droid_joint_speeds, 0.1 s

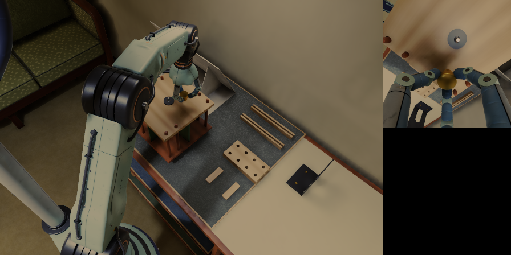R joints -27 27 84 -2 66 12, 491 246 1113, 0 -1 -100, 96 27 0, 26, tips 0 -21 146, 19 10 146, -17 10 146. Torso joints 322. Base. Camera 67 -246 1876, 38 41 -83, 73 -68 0

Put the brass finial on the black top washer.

[-0.31, -0.02, -0.03, -0.02, 0.05, 0.32, 0.93, 0.000, 0.000, 0.000, 0.000, 0.000, 0.000, 0.000, 0.000, 0.000, 0.000, 0.000, 0.000, 0.00]
